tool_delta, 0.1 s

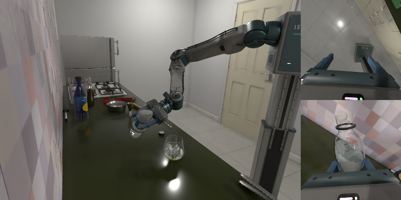R -43 331 754, -83 32 -47, -56 -54 62, 62. L 959 62 389, 0 100 0, -93 0 35, 110. Camera 476, 1 29 96, 100 -2 0

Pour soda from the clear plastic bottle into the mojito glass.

R484493472505502476494 L499499500500500500500
